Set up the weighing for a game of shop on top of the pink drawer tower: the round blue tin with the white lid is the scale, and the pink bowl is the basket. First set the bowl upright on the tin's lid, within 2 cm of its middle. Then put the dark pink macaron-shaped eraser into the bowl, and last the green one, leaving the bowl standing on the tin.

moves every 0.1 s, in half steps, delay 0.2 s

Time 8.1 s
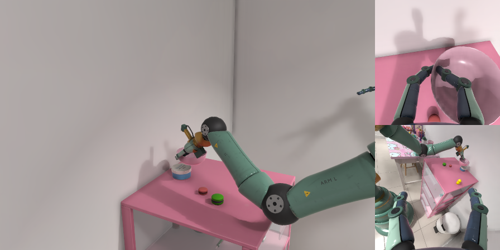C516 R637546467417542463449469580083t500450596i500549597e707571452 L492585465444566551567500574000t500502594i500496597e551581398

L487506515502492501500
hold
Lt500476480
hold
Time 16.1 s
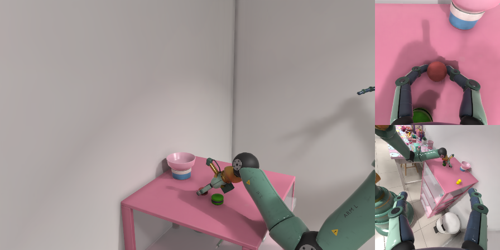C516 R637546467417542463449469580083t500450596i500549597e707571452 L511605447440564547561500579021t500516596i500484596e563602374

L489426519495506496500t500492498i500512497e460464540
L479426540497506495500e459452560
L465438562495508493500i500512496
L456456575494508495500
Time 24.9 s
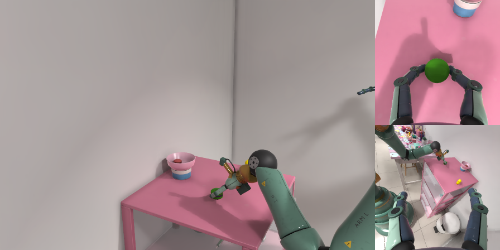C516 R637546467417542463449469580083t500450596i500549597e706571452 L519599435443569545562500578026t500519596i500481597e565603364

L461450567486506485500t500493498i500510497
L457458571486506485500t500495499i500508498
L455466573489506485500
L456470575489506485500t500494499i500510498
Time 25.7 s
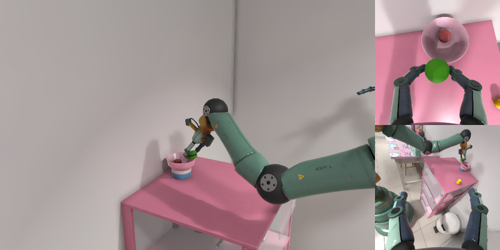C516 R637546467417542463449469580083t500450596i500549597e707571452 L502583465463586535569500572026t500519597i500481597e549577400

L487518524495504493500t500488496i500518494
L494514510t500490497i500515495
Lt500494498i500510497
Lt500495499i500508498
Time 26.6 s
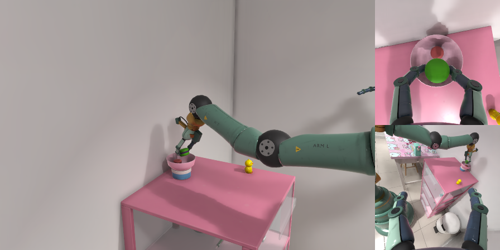C516 R637546467417542463449469580083t500450596i500549597e707571452 L497585473469590532571499570027t500519597i500481597e551561413

L505498494
hold
hold
hold
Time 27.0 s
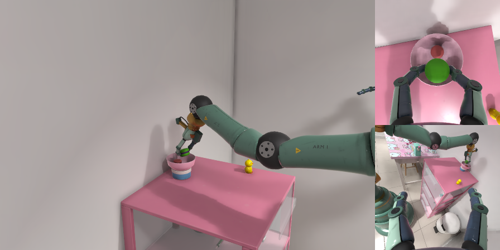C516 R637546467417542463449469580083t500450596i500549597e707571452 L497585473469590532571499570027t500519597i500481597e551562413

L503510497
L503524497499500502500
L503530497
L503528497
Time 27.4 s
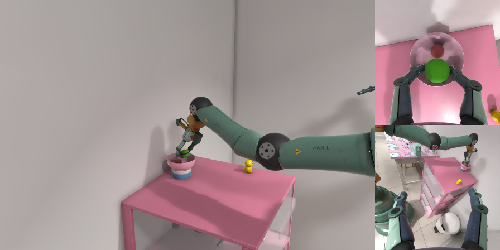C516 R637546467417542463449469580083t500450596i500549597e707571452 L497588473469590531571500571027t500519597i500481597e551564412

L504522498
L504516498
hold
L503500497
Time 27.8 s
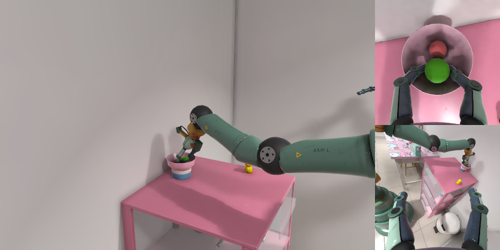C516 R637546467417542463449469580083t500450596i500549597e707571452 L497594473469590531571500570027t500519597i500481597e552566412

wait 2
Lt500495499i500506499
Lt500498500i500502500
Lt500501500i500499500
Lt500503500i500497500
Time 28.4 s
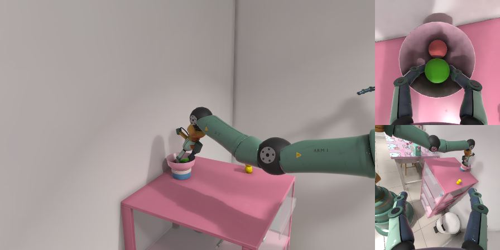C516 R637546467417542463449469580083t500450596i500549597e707571452 L497594473469590531571500570027t500519597i500481597e552566412

Lt500504500i500496500
hold
Lt500503500i500498500
hold
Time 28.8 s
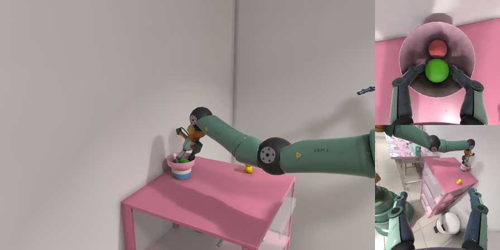C516 R637546467417542463449469580083t500450596i500549597e707571452 L497594473469590531571500570034t500522597i500478597e552566412

L504494495
L511478491505500504500
L517458483509500508500
L526442473511498512500
L538434462514498515500e487540451
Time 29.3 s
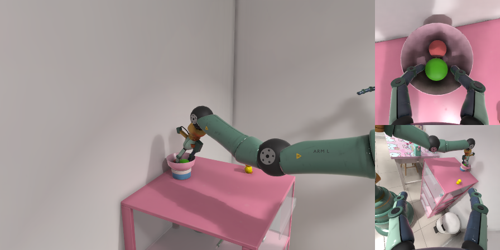C516 R637546467417542463449469580083t500450596i500549597e707571452 L498591472467588533571500570037t500524597i500476597e551570409

L546434453515500516500
L549436450517500517500
L548444454517500514500
L545454460514500512500
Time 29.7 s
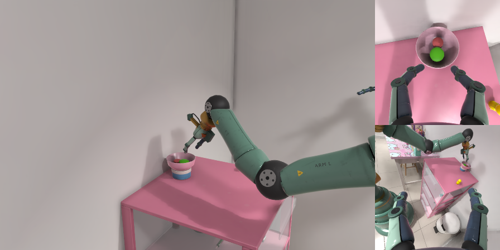C516 R637546467417542463449469580083t500450596i500549597e707571452 L505579465459582540570500571037t500524597i500476597e549576400

L536462468509500511500
L528468474506500508500
L516482485505500504500
L505492494
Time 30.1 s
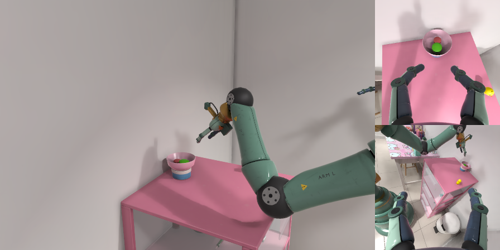C516 R637546467417542463449469580083t500450596i500549597e707571452 L514568456450572549570500571037t500524597i500476597e548582392

hold
hold
hold
hold
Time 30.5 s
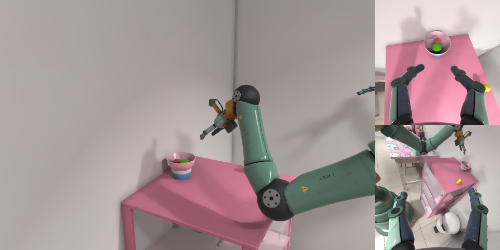C516 R637546467417542463449469580083t500450596i500549597e707571452 L515566455450571550570500571037t500524597i500476597e548582392

L501498498
L500498500
hold
hold
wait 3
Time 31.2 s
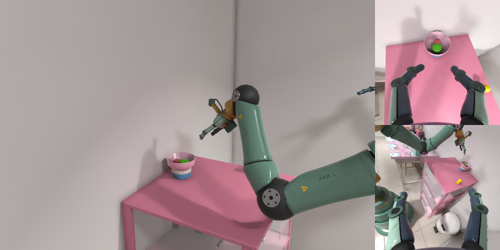C516 R637546467417542463449469580083t500450596i500549597e707571452 L515566455450571550570500571037t500524597i500476597e548582392

hold
hold
hold
hold
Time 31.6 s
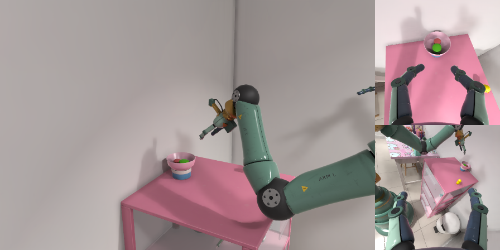C516 R637546467417542463449469580083t500450596i500549597e707571452 L515566456450571550570500571037t500524597i500476597e548582392

hold
hold
hold
hold
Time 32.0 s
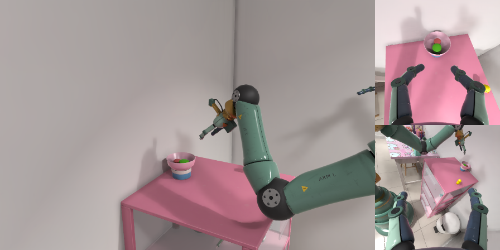C516 R637546467417542463449469580083t500450596i500549597e707571452 L515566455450571550570500571037t500524597i500476597e548582392

done
